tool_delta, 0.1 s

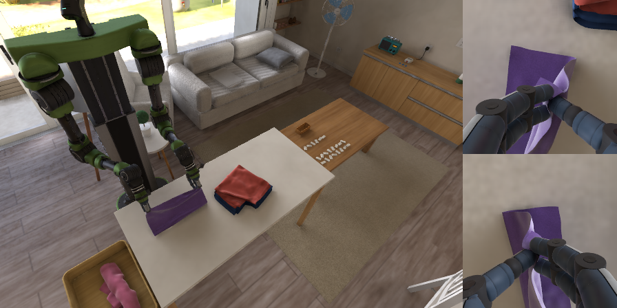R -391 1199 654, 4 100 -6, -56 7 82, 0, tips 0 -12 145, 12 -1 146, -12 0 146. L -151 1216 823, 5 100 -5, 70 -7 -71, 0, tips 0 17 143, 12 5 144, -12 4 144. Base. Camera 2140, 4 75 66, 100 -5 0

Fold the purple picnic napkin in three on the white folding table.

R501513513t500515493i500490494m500488494 L502489512t500490496i500506497m500507496 B500500500
